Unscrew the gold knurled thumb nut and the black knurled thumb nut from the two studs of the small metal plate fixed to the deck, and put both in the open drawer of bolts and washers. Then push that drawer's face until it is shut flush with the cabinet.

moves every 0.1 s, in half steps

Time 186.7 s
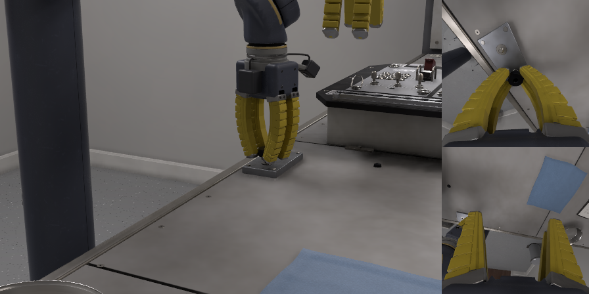C516 R539518434500600499467499406110e454465422 L519574500502600498560498420018e516487583

L498500498500604498500
L498500500500604498500
L500498500500604498500
L500500500502604498500
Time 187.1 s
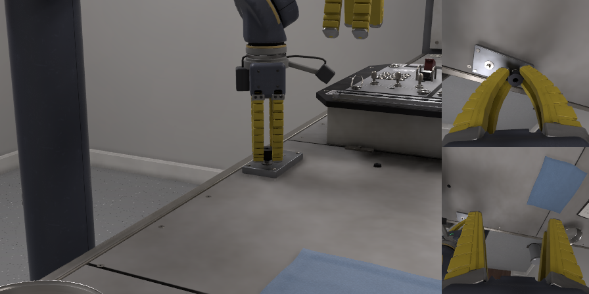C516 R539518434500600499467499406110e454465422 L519574500502600497490498401018e517483582

L500500500500604498500
L502500500500604498500
L502500500500602498500
L500500500500604498500
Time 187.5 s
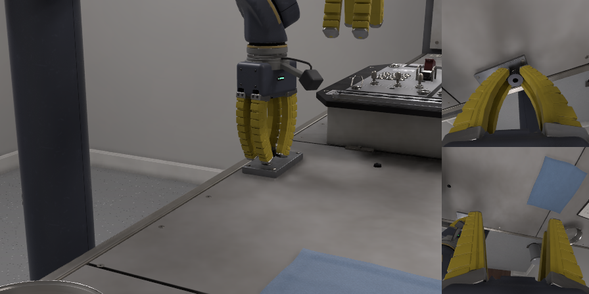C516 R539518434500600499467499406110e454465422 L519574500501600497425499434018e517480581

L500500500500604498500
L500500500500574498500
L500500500500534498500
hold
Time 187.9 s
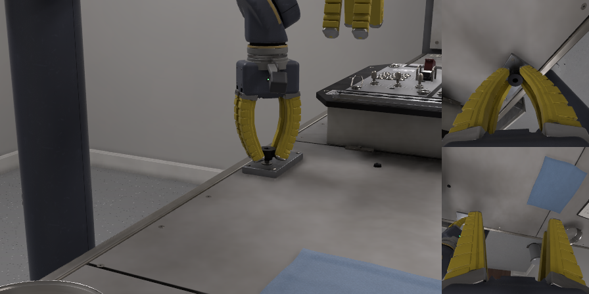C516 R539518434500600500467499406110e454465422 L519574500501600496402500480018e517478580

L500500500
hold
hold
hold
L500500500500500500482
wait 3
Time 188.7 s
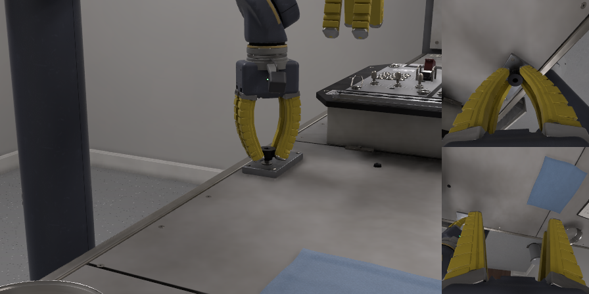C516 R539518434500600499467499406110e454465422 L519574500501600496402501480018e517478580

hold
hold
hold
hold
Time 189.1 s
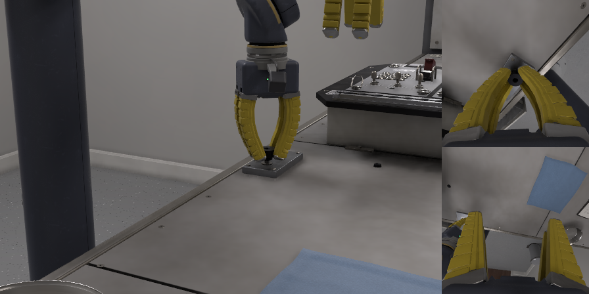C516 R539518434500600499467499406110e454465422 L519574500501600496402501480012e517478580

hold
hold
hold
hold
L500500500500488500500
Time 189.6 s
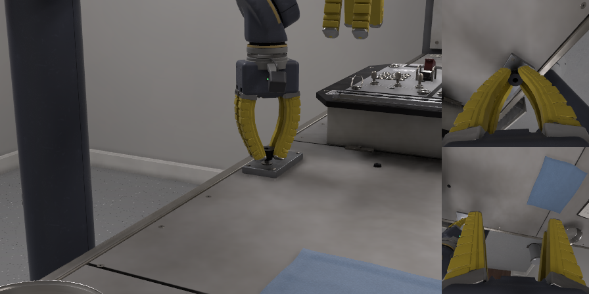C516 R539518434500600499467499406110e454465422 L519574500501600496402501480011e517478580

L500500500500450502500
L500500500500416502500
L500500500500400502500
L500502500500398502500
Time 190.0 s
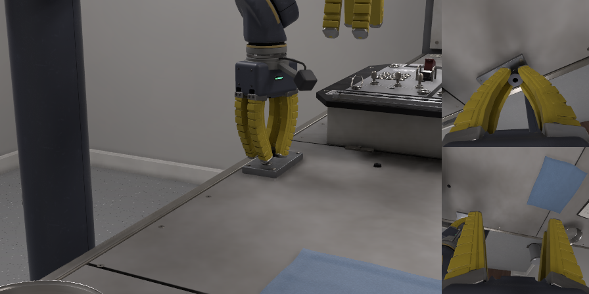C516 R539518434500600500467499406110e454465422 L519574500502600497430500429011e517479581

L500500500497398504500
L500500500498396502500
L500500500498396502500
L500502500500396502500
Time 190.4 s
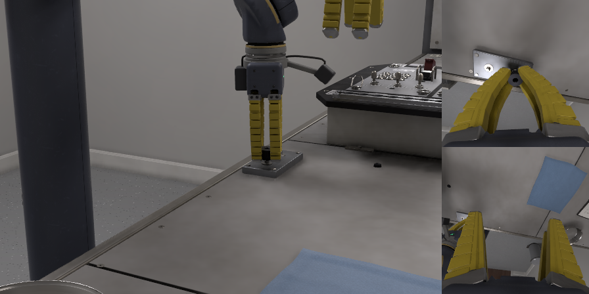C516 R539518434500600500467499406110e454465422 L519574500503600498496498400011e517482581

L500500500499398504500
L500500500499398504500
L500500500498396502500
L500500500498396502500
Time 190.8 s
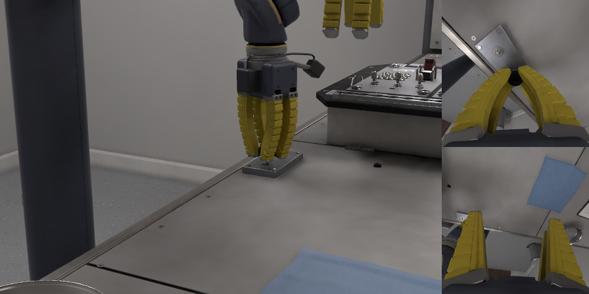C516 R539518434500600500467500406110e454465422 L519574500502600499564498424011e516486582

L500500500500398502500
L500500500500398502500
L500500500498396502500
L500500500497396504500
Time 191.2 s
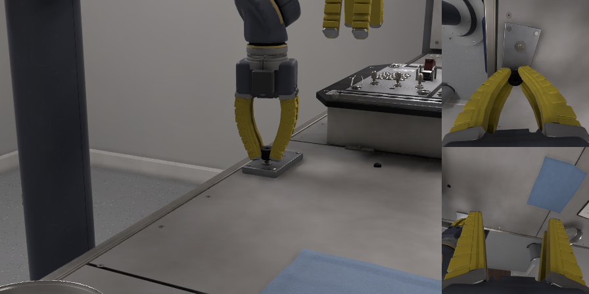C516 R539518434500600500467500406110e454465422 L519574500502600499599498487011e516490583

L500500500497410504500
L500502500500446502500
hold
hold
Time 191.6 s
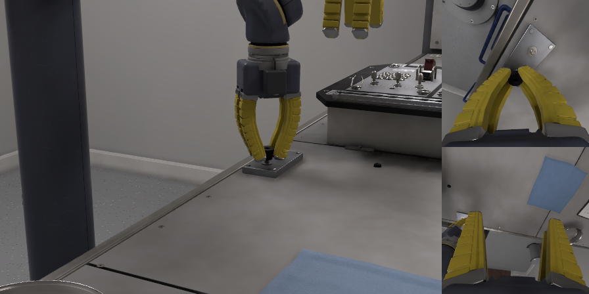C516 R539518434500600500467499406110e454465422 L519574500500600499598500520011e515493584

L500498500500500500500
L500496500
hold
hold
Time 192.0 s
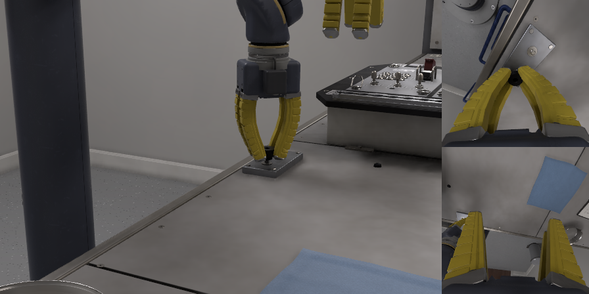C516 R539518434500600500467499406110e454465422 L519574500500600500598500520011e515492584

L500500500500500500514
L500500500500500500508
hold
hold
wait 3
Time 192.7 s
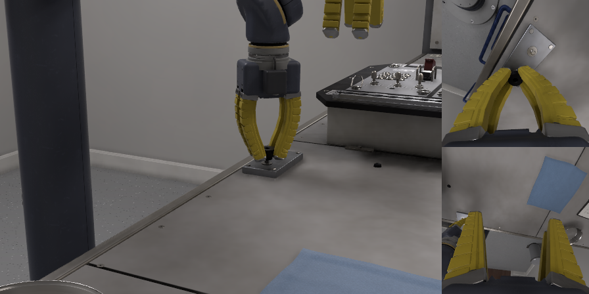C516 R539518434500600499467499406110e454465422 L519574500500600500598500520011e515492584

hold
hold
hold
hold
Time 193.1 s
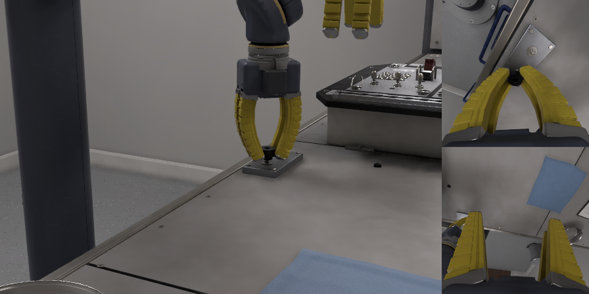C516 R539518434500600500467499406110e454465422 L519574500500600500598500520018e515492584

L500500500498500500500
hold
L500500502498500500500
L500500500498500500500
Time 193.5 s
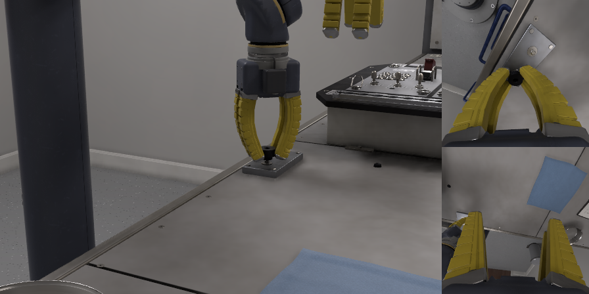C516 R539518434500600500467500406110e454465422 L519574500501600498598500520018e515493584

L500500500
hold
hold
L500500500500522500500
L500500500500562498500
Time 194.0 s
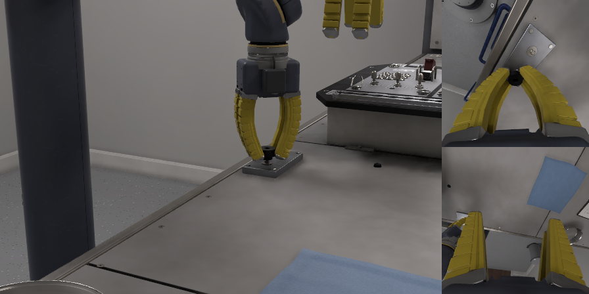C516 R539518434500600500467499406110e454465422 L519574500501600498599500515018e516493585

L500500500500592498500
L500498500500602498500
L500498500500604498500
L500500500500604498500
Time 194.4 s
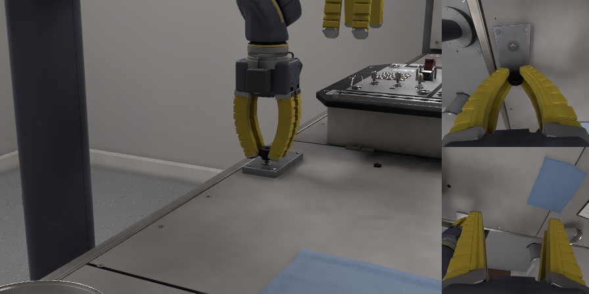C516 R539518434500600499467499406110e454465422 L519574500501600498586498448018e517488584

L500500500500604498500
L500500500502604498500
L498500498500604498500
L500500498500604498500
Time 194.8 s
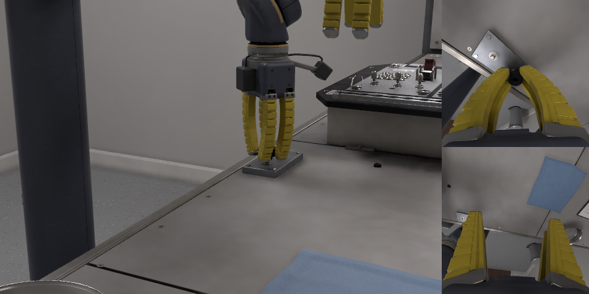C516 R539518434500600499467499406110e454465422 L519574500500600498527498404018e517484582

L500500502500604498500
L500498500501604496500
L500500500500604498500
L502500500500604498500
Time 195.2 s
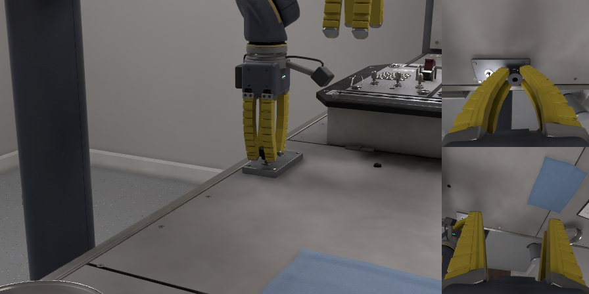C516 R539518434500600499467499406110e454465422 L519574500501600498455498411018e517480581

L502500500500604498500
L500500498500604498500
L498500500502602498500
L500500500500574498500
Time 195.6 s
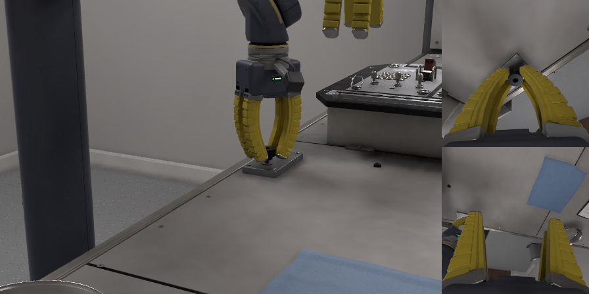C516 R539518434500600499467499406110e454465422 L519574500501600498406500465018e517478579

L500500500500534498500
L502500500500508500500
L500500500
hold
